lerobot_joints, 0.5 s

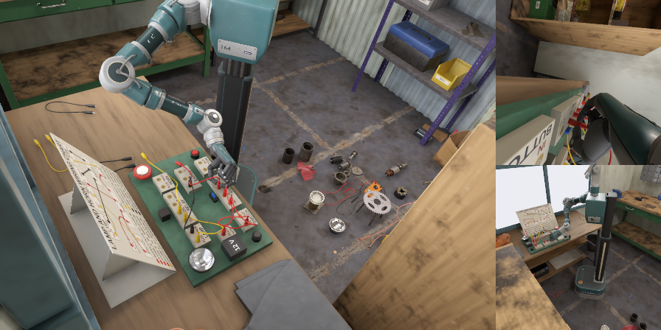R joints 68 26 -120 115 -21 -62 36, 471 67 838, 84 -11 -53, 13 99 0, 1, tips 19 35 106, 19 58 109, 7 45 62, -10 43 56, -22 42 51. Torso joints 724. Base. Camera 1211 182 1791, -67 -3 -74, -19 97 14
{"j1.pos": 68.1, "j2.pos": 25.9, "j3.pos": -120.1, "j4.pos": 114.8, "j5.pos": -21.2, "j6.pos": -61.9, "j7.pos": 35.6, "grip.pos": 1, "thumb_x.pos": 18.9, "thumb_y.pos": 35.1, "thumb_z.pos": 106.4, "index_x.pos": 18.7, "index_y.pos": 57.8, "index_z.pos": 108.8, "middle_x.pos": 6.7, "middle_y.pos": 44.7, "middle_z.pos": 62.3, "ring_x.pos": -10.5, "ring_y.pos": 42.9, "ring_z.pos": 55.8, "little_x.pos": -21.9, "little_y.pos": 41.7, "little_z.pos": 51.0, "t1.pos": 724.1, "forward.pos": 0.0, "left.pos": 0.0, "turn_left.pos": 0.0}

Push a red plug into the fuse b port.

{"j1.pos": 68.9, "j2.pos": 25.7, "j3.pos": -120.8, "j4.pos": 114.8, "j5.pos": -20.9, "j6.pos": -61.9, "j7.pos": 36.4, "grip.pos": 11, "thumb_x.pos": 19.1, "thumb_y.pos": 30.1, "thumb_z.pos": 107.3, "index_x.pos": 18.0, "index_y.pos": 65.4, "index_z.pos": 107.7, "middle_x.pos": 6.7, "middle_y.pos": 43.7, "middle_z.pos": 67.3, "ring_x.pos": -10.5, "ring_y.pos": 41.9, "ring_z.pos": 59.8, "little_x.pos": -21.9, "little_y.pos": 40.7, "little_z.pos": 54.0, "t1.pos": 723.9, "forward.pos": 0.1, "left.pos": 0.0, "turn_left.pos": 0.0}
